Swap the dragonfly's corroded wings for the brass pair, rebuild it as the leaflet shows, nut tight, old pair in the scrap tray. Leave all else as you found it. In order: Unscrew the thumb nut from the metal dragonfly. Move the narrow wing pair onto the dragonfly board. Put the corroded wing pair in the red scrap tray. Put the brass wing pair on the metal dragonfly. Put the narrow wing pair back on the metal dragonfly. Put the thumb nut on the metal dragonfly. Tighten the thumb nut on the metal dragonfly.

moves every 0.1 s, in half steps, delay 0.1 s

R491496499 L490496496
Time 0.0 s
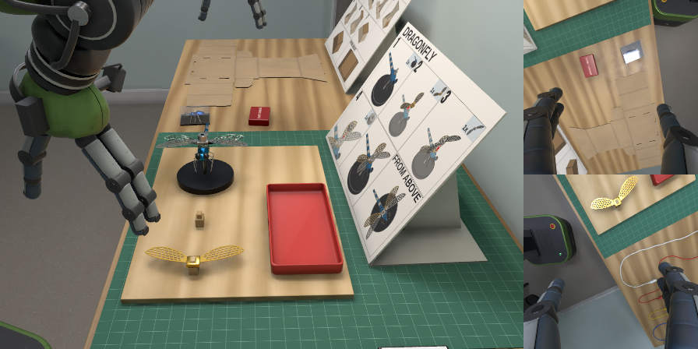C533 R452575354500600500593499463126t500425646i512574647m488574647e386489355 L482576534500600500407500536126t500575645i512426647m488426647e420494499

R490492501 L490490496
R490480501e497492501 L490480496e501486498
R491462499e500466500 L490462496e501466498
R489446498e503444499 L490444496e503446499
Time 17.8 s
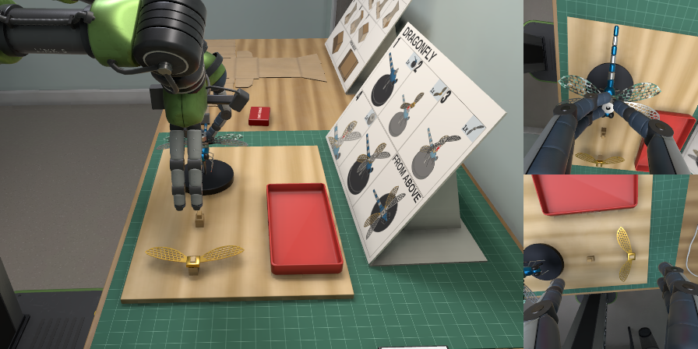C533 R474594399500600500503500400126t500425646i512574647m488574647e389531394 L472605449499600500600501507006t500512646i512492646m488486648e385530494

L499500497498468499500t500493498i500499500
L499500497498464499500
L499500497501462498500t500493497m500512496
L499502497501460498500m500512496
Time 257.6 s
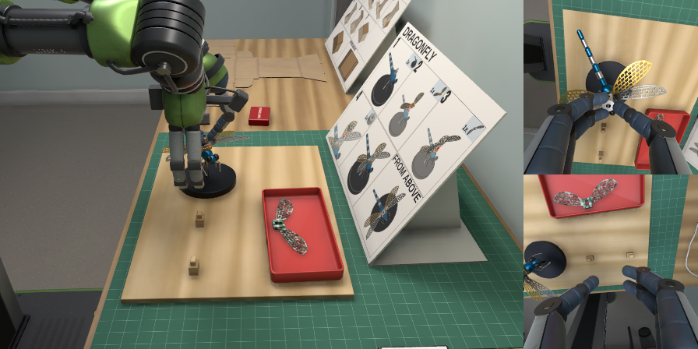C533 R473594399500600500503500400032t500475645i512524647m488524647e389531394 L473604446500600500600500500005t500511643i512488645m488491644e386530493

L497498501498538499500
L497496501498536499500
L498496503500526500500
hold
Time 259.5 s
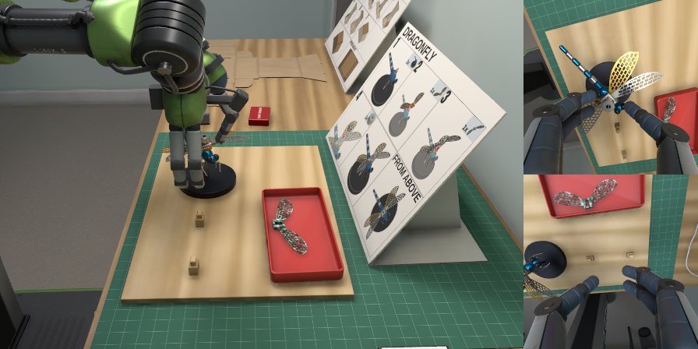C533 R473594399500600500503500400032t500475645i512524647m488524647e389531394 L473604446500600500596500471040t500528645i512471647m488471647e385530496

L494492501500486500500m500501500
L496494502500464500500
L497496501500442500500
L497498501500426500500
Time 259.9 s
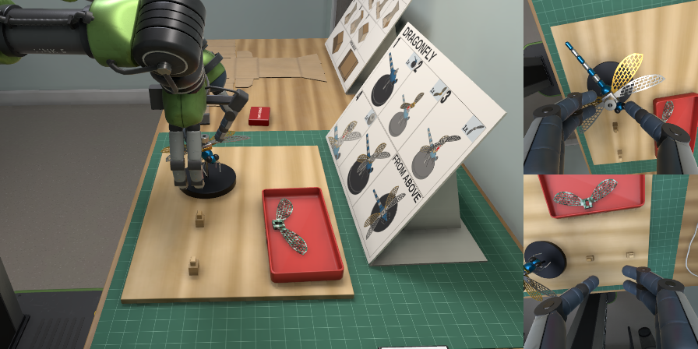C533 R473594399500600500503500400032t500475645i512524647m488524647e389531394 L473603446500600500598500482039t500528645i512472647m488472647e384530495

L498498499500418500500
L500498500500414500500
L500498500501410498500
L500498500501408498500
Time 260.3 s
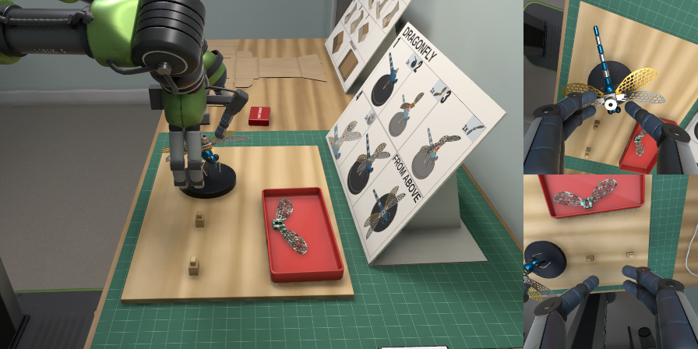C533 R473594399500600500503500400032t500475645i512524647m488524647e389531394 L473603446499600500596501529039t500528645i512472647m488472647e387529492

L498498499500404500500
L498498499500402500500
L499498502500398500500
L499498502502396501500
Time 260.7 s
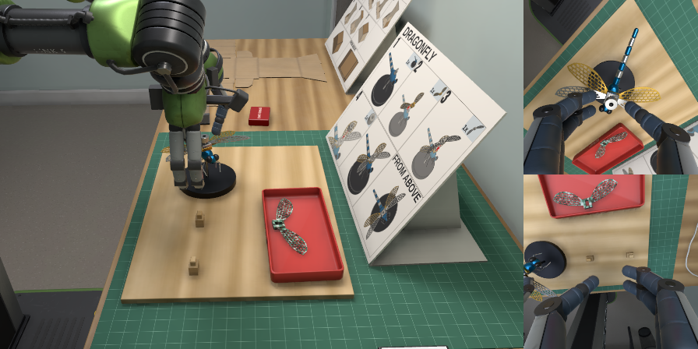C533 R473594399500600500503500400032t500475645i512524647m488524647e389531394 L473603445500600499566501575039t500528645i512472647m488472647e394526485

L499496502502394501500
L499496502502394501500
L499498502500392500500
L501498503500390500500
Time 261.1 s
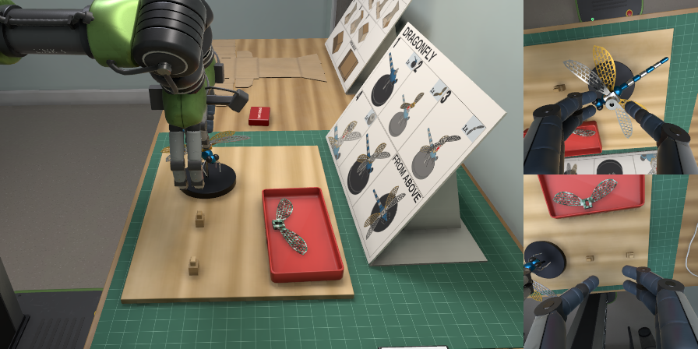C533 R473594399500600500503500400032t500475645i512524647m488524647e389531394 L473603445500600500510500600039t500528645i512472647m488472647e404520478

L498498503499388502500
L500496504499388502500
L498496503499386502500
L498496503499386502500
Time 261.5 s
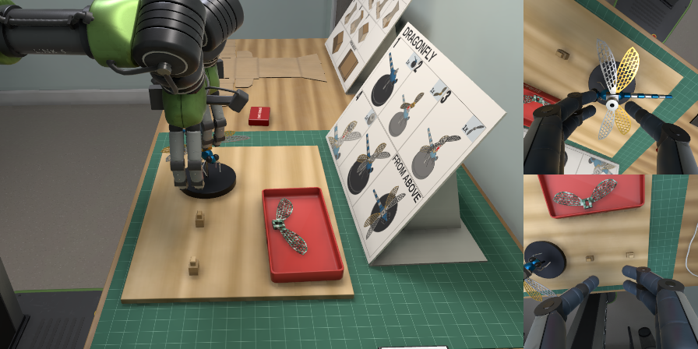C533 R473594399500600500503500400032t500475645i512524647m488524647e389531394 L473604445501600500448501585039t500528645i512472647m488472647e415513474

L498498503499384502500
L498498503499384502500
L498498503500384500500
L496498502500386500500
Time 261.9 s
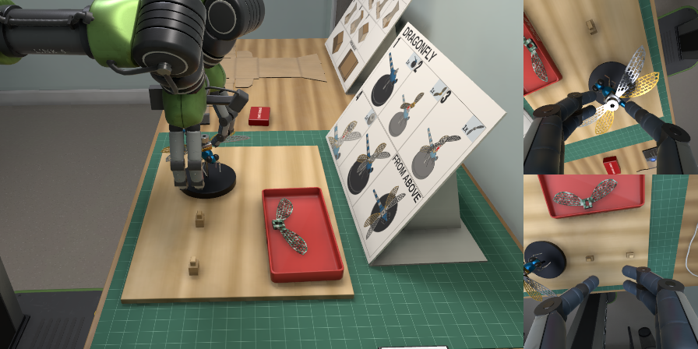C533 R473594399500600500503500400032t500475645i512524647m488524647e388531394 L474603445501600500406501534039t500528645i512472647m488472647e421509476

L495498504499386502500
L495498504499388502500
L496498502499388502500
L498498503500390500500
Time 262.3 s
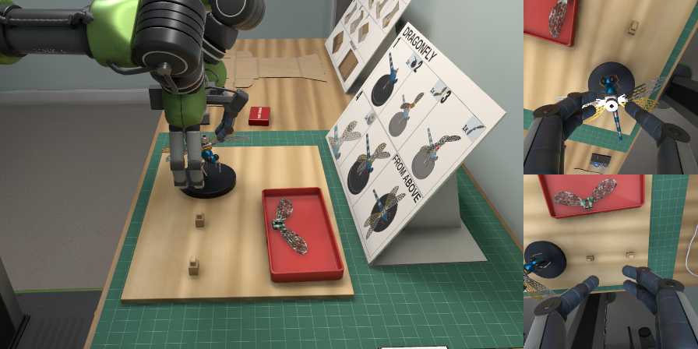C533 R473594399500600500503500400032t500475645i512524647m488524647e388531394 L473603446500600500405500469039t500528645i512472647m488472647e417514483

L496498502498390499500
L498498503498392499500
L497498501498394499500
L497498501498396499500
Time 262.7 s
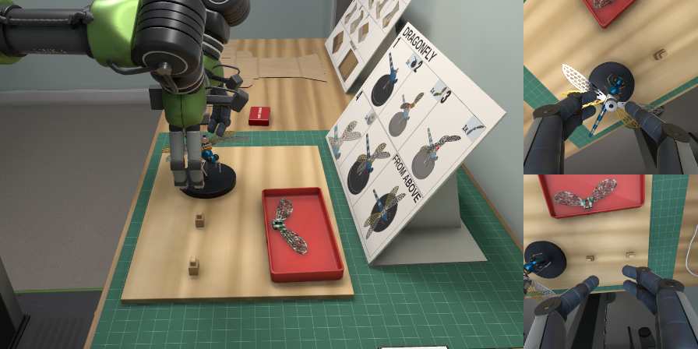C533 R473594399500600500503500400032t500475645i512524647m488524647e388531394 L473603446500600501442500418039t500528645i512472647m488472647e408522490

L497498501498398499500
L497500501498400499500
L497498501498404499500
L497500501498408499500
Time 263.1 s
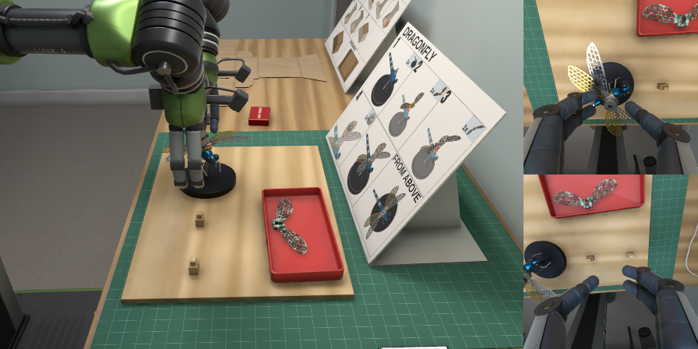C533 R473594399500600500503500400032t500475645i512524647m488524647e389531394 L473603446500600500498500400039t500528645i512472647m488472647e397527495

L497498501498412499500
L497498501501414498500
L497498501501418498500
L497500501501420498500
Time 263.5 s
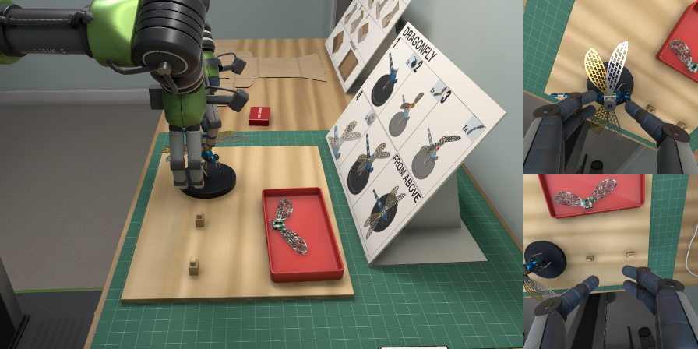C533 R473594399500600500503500400032t500475645i512524647m488524647e389531394 L473603446500600500548500412039t500528645i512472647m488472647e389529497

L498500499498436499500
L498500499498462499500
hold
hold
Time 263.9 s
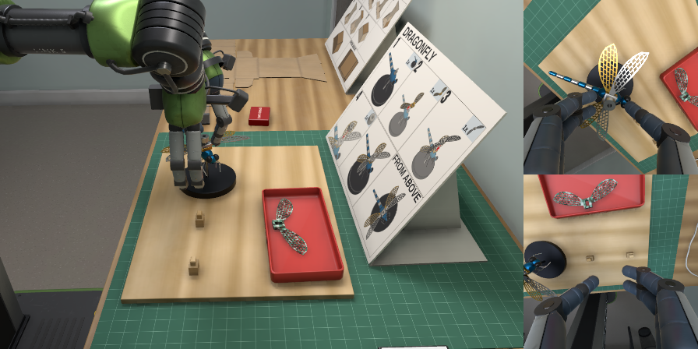C533 R473594399500600500503500400032t500475645i512524647m488524647e389531394 L473603446500600500574500433039t500528645i512472647m488472647e385530497

hold
hold
L497500501t500496500i500505500m500506500
L497502501
L498504499t500496500i500505500m500506500
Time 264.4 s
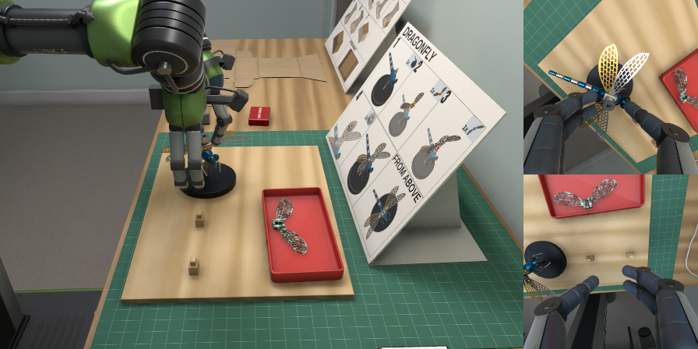C533 R473594399500600500503500400032t500475645i512524647m488524647e389531394 L473604446500600500575500433035t500527645i512474647m488475647e385530497

L499504497t500496500i500505500m500505500
Lt500496500i500504500
Li500502499m500503499
Lt500490497i500508498m500509497
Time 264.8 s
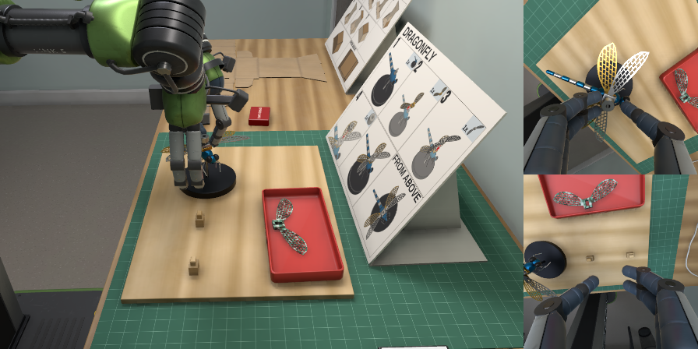C533 R473594399500600500503500400032t500475645i512524647m488524647e389531394 L473604445500600500575500433025t500522645i512480647m488480647e385530497

Lt500498499i500502499m500503499
Lt500493498i500506499m500506499
Lt500504502i500497501m500496501
Lt500499502i500502501m500502501
L496500502t500499502i500502501m500498501
Lm500498501
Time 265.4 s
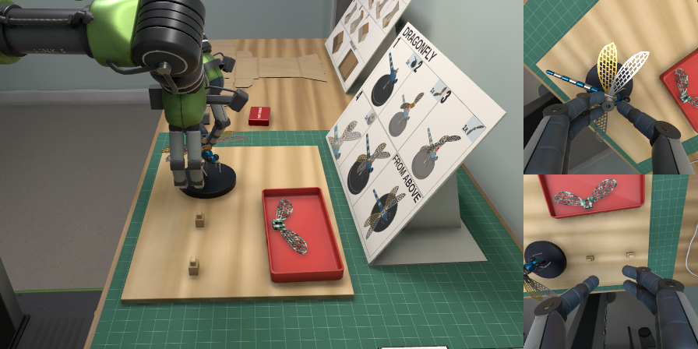C533 R473594399500600500503500400032t500475645i512524647m488524647e389531394 L473604445500600500575500433017t500518645i512483646m488484646e385530497

Lt500495500i500504500m500498500
Lt500495500i500505500
Lt500499500i500499500
Lt500491496i500506497m500507498
Lt500482491i500514494m500515495
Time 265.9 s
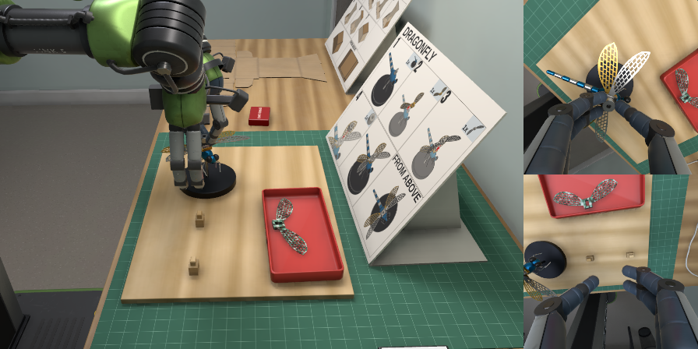C533 R473594399500600500503500400032t500475645i512524647m488524647e389531394 L473604445500600500575500433012t500514646i512486647m488483646e385530497

Lt500475486i500520491m500520492
Lt500475485i500521490m500518492
Lt500475485
Li500521490
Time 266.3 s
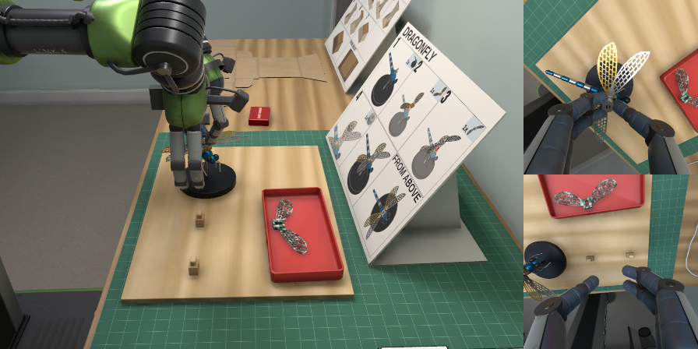C533 R474594399500600500503500400032t500475645i512524647m488524647e389531394 L473605445500600500575500433006t500511644i512488646m488488645e385530497

L497496501500506500500t500476486
L497498501500516500500
L497498501500528500500
L497498501500536500500
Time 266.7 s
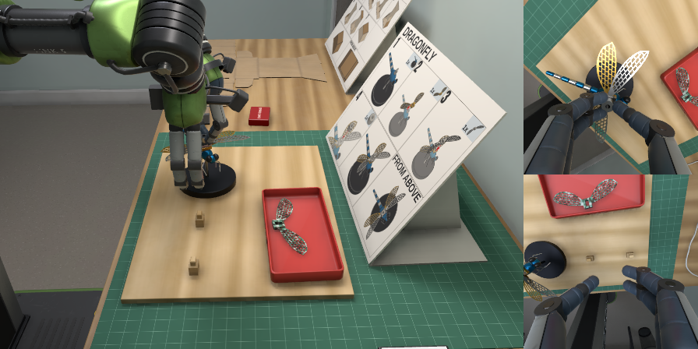C533 R473594399500600500503500400032t500475645i512524647m488524647e389531394 L473605445500600500572500431006t500511644i512488646m488489645e385530497

L496496502500538500500
L496496502498540499500
L496496502498540499500
L496496502498542499500
